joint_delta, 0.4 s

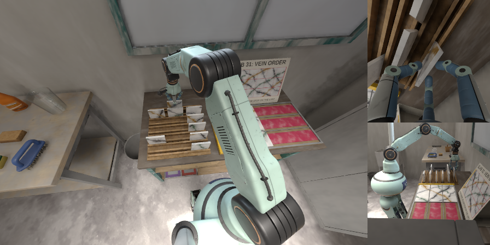R joints -19 50 69 -2 58 20, 595 209 110, 0 0 -100, 100 1 0, 32, tips 0 -24 147, 21 12 147, -21 12 147. Torso joints 322. Base. Head -6 57. Camera 38 203 709, 54 -5 -84, -10 -100 0

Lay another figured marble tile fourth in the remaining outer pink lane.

R500503502500493500468t500517495i481488493m519489493 B500500500 E501500
